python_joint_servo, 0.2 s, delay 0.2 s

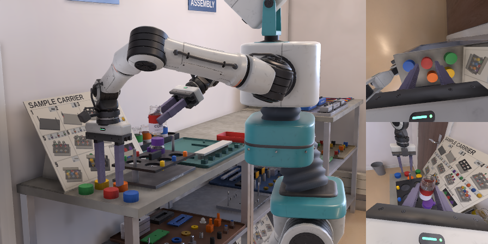R joints 105 68 -114 137 46 -26 47, 455 -86 180, 56 66 -50, 76 -65 0, 46. L joints 110 34 -126 92 107 -66 125, 500 201 50, 0 0 -100, 97 -25 0, 53. Torso joints 359. Base. Camera -61 1422 446, 27 -95 -17, -96 -27 -2
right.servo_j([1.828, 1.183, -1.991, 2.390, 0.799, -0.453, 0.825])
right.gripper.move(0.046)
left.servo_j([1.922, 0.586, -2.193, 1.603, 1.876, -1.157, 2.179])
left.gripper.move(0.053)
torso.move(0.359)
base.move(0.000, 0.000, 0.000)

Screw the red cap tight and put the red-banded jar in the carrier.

right.servo_j([1.829, 1.185, -1.991, 2.391, 0.800, -0.453, 0.824])
right.gripper.move(0.036)
left.servo_j([1.835, 0.599, -2.152, 1.592, 1.801, -1.147, 2.198])
